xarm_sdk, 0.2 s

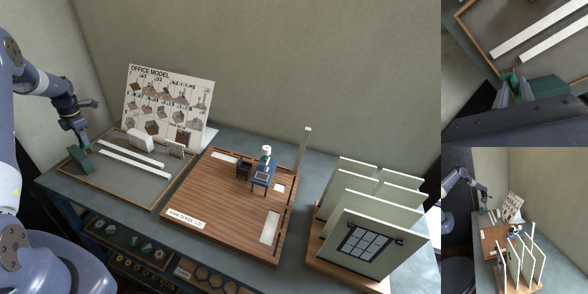R 520 382 80, 0 0 -100, -29 -96 0, 24. Base. Camera 56 -373 660, 71 28 -65, 37 -93 1
arm.set_servo_cartesian([519.6, 382.5, 80.4, 180.0, 0.1, -16.8])
arm.set_gripper_position(183)
base.move(0.0, 0.0, 0.0)

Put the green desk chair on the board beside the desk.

arm.set_servo_cartesian([519.1, 381.5, 70.3, 180.3, 0.1, -16.8])
